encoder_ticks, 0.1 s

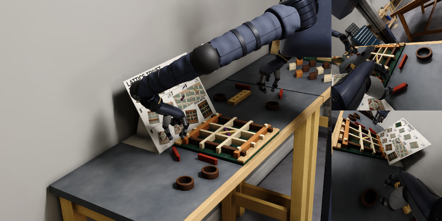R joints -47 82 -32 137 -40 -34 84, 196 -249 84, 5 3 -100, 85 52 6, 24, tips 15 27 124, 24 67 125, 6 66 126, -10 40 66, -21 40 59. L joints 70 40 -101 61 121 -86 -132, 469 278 91, -5 -3 -100, 82 56 -6, 25, tips 14 -27 125, 24 -67 126, 6 -67 126, -10 -40 66, -21 -39 59. Torso joints 885. Base. Camera -2 1783 866, 29 -87 -39, -95 -29 -6
1514,2976,1682,3606,1592,1665,3001,24,15,27,124,24,67,125,6,66,126,-10,40,66,-21,40,59,2840,2502,894,2746,3422,1065,549,25,14,-27,125,24,-67,126,6,-67,126,-10,-40,66,-21,-39,59,885,0,0,2048

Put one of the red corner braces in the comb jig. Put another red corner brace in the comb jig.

1418,3051,1699,3594,1440,1575,3244,24,15,27,124,23,67,125,6,67,126,-10,41,65,-21,40,59,2846,2475,870,2711,3433,1054,513,25,15,-27,125,24,-66,126,6,-67,126,-10,-41,66,-21,-39,58,885,0,0,2048
